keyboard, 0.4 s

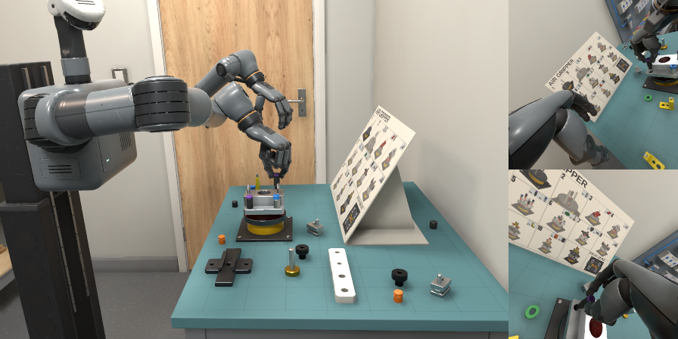R 40 323 1051, 0 100 -1, 91 0 -42, 1, tips 16 33 123, 24 57 125, 6 45 63, -14 42 56. L 41 245 1339, 0 100 0, -86 0 50, 60, tips 17 -8 124, 27 -84 125, 6 -85 125, -16 -85 121. Base. Camera 467, -2 28 96, 100 6 0

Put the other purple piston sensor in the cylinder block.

R> f8 l1 x1 L> x1
